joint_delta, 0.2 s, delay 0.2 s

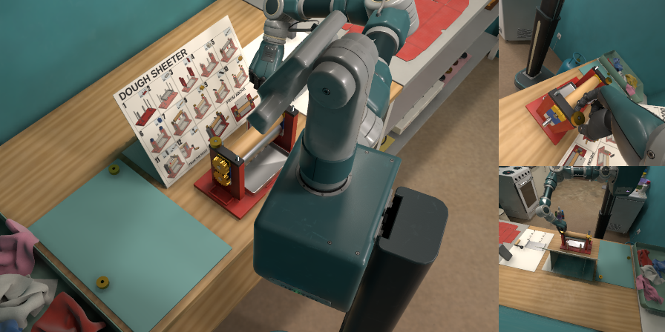R joints 36 92 -62 79 132 -80 -119, 328 -497 193, 0 0 -100, -7 100 0, 6, tips 2 32 124, 27 62 125, 6 45 70, -10 42 62, -22 41 56. Torso joints 843. Base. Camera -39 460 1220, 25 -55 -80, -91 -41 0

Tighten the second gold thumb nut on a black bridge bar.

R500500500499500500500494t514506498i490493497m500500499r500500500l500500500
